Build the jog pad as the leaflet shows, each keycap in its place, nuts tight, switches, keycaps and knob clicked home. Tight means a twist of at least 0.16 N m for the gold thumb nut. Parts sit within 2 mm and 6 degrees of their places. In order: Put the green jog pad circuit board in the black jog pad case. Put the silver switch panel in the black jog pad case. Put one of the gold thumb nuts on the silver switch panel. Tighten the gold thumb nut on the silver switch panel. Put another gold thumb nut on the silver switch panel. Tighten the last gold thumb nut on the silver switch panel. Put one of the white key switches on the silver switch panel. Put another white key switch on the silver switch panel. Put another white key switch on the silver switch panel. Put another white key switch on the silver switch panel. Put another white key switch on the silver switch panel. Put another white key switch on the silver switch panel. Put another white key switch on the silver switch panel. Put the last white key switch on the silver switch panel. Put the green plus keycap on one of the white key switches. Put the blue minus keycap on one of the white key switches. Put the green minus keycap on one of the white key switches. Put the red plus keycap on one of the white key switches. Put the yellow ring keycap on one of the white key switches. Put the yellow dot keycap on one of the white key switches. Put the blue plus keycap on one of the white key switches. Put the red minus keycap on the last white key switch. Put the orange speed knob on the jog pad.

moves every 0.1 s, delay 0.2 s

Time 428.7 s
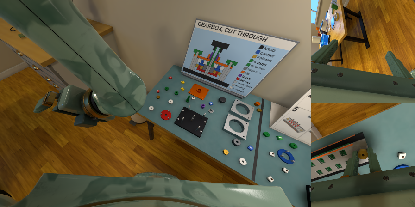C556 R645631231500600500424500565021e629515194 L440567285415553507553583518110e448477282

hold
R500499500500512500500
R500499500500533500500
R500499500500548501500e498504494
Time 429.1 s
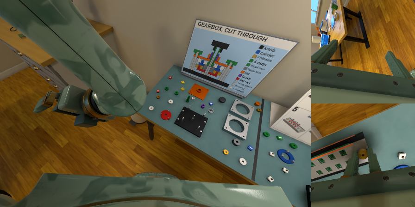C556 R645631231500600500425500566021e629515194 L440567285415553507553583518110e448477282

R500499500500552501500
R500499500500553501500e498506492
R500499500500553501500
R499499500500553501500e498506492
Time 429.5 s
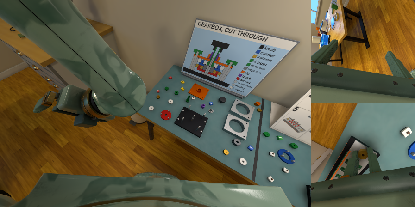C556 R645630231500600500484500599021e629516192 L440567285415553507553583518110e448477282

R499499500500554501500
R499499500500554501500e497507492
R499499501500553501500
R500499501500553501500e497508491
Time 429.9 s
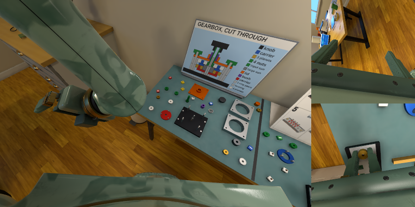C556 R645631231500600500558500582021e628519189 L440567285415553507553583518110e448477282

R500499501500554501500
R500499500500554501500e496508491
R500499499500553501500
R500499499499553501500e496510491
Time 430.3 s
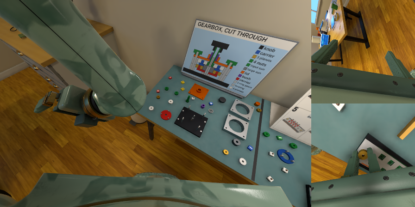C556 R645631231500600500599500517020e627522186 L440567285415553507553583518110e448477282

R499499499499553501500
R499499500500554501500e496510491
R499499500500554501500
R499499500500553502500e495513491
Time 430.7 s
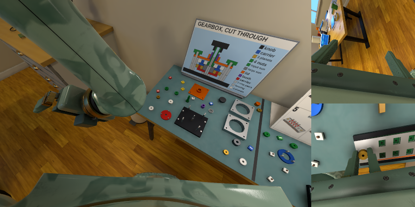C556 R645630231500600500582500442020e625526183 L440567285415553507553583518110e448477282

R499499500500553502500
R499499500500554501500e494513490
R499499500500554501500
R499499500500553501500e493515490
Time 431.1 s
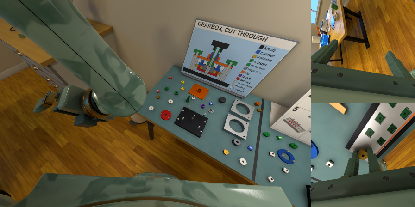C556 R645630231500600500517500402020e623530179 L440567285415553507553583518110e448477282

R499499500500553501500
R499499500500553501500e492517491
R499499500500553501500
R499499500500554501500
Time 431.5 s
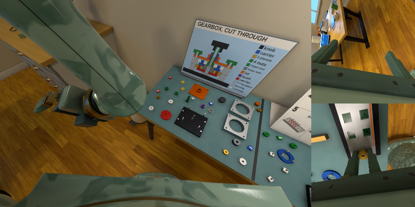C556 R645631231500600500443500418020e621536175 L440567285415553507553583518110e448477282

R499499500501554502500e492519494
R500499501501542501500
R500499501500522501500
R500499500
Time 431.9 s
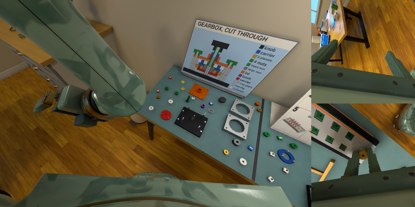C556 R645630231500600500402500480020e618543172 L440567285415553507553583518110e448476282

R500499500500501500500
hold
R500499500500510500500
R500499500500527500500e494512496
